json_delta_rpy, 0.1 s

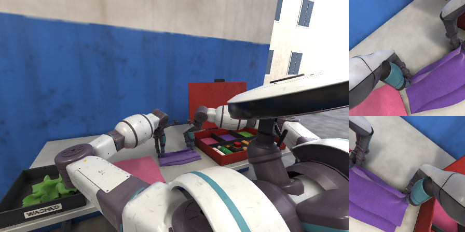R 816 -175 853, -25 4 -97, 97 7 -25, 0, tips 15 43 154, 27 62 154, 6 64 155. L 816 26 855, -25 -3 -97, -97 7 25, 2, tips 22 -41 154, 31 -64 155, 6 -61 154. Base. Camera -59 343 1361, 87 -40 -28, -41 -91 2

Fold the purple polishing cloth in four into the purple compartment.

{"right": {"position": {"x": 1.6, "y": -0.1, "z": -0.5}, "rotation": {"roll": 0.0, "pitch": 0.3, "yaw": 0.0}}, "left": {"position": {"x": 1.0, "y": 0.1, "z": -0.7}, "grip": 0.00}}
